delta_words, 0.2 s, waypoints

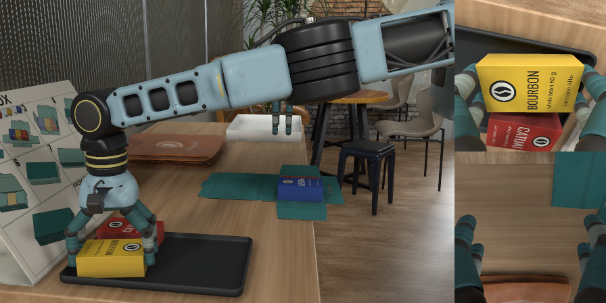R 160 247 1228, 0 100 0, -15 0 -99, 112, tips 19 -67 131, 19 66 131, -19 66 131, -19 -66 131. L -178 321 604, 0 100 0, -100 0 -3, 98, tips 19 57 131, 19 -57 131, -19 -57 131, -19 57 131. Base. Camera 354, 0 25 97, 100 1 0

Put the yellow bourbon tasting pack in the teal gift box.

R right 0t500501500i500500500m500500500r500500500 L right 1 up 24 away 1 tipaway 0 close 15t500493503i500513504m500513504r500488504
